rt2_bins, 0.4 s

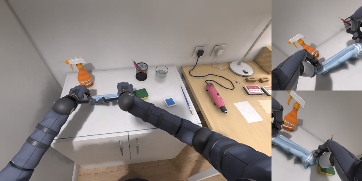R 588 19 849, 29 8 -95, 96 -1 29, 0, tips 16 47 121, 21 55 125, 4 55 124, -12 51 121, -28 53 109. L 591 198 849, 29 -8 -95, -96 1 -29, 0, tips 15 -48 121, 21 -55 125, 4 -56 125, -13 -51 122, -27 -53 109. Camera 126 -8 1444, 63 -7 -77, -11 -99 0

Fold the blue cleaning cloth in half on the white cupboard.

0 94 128 123 129 115 128 255 128 128 128 128 128 128 128 128 128 128 128 128 128 128 128 94 129 123 128 115 128 255 128 128 128 128 128 128 128 128 128 128 128 128 128 128 128
